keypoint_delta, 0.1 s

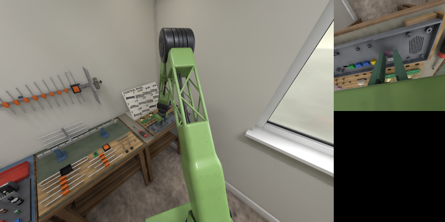R -64 678 774, -17 97 15, -69 -1 -72, 20. Base. Camera 701, 0 56 83, 100 0 0

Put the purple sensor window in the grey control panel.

R494499506508504484519504495 B500500500
